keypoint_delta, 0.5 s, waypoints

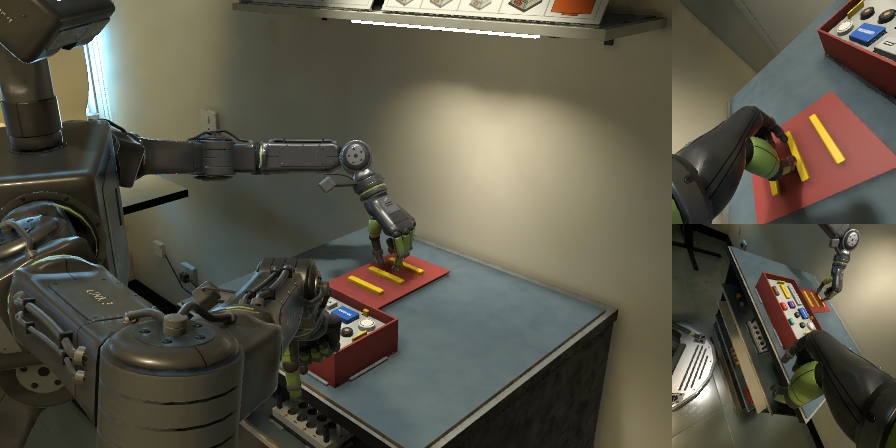R -59 535 747, 1 100 0, 14 0 99, 24, tips 15 20 124, 15 74 125, 7 44 74, -10 40 66, -22 39 60. L 95 588 1203, 0 100 1, -68 -1 73, 13, tips 15 -27 124, 16 -66 125, 7 -43 74, -10 -40 66, -22 -39 59. Base. Camera 640, -1 38 92, 100 2 0

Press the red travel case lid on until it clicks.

R500500500501500505500500496t500499500i500500500m500500500r500500500l500500499 L500500500466500537535501464t500535500i500465500m500500500r500500500l500500500 B500500500
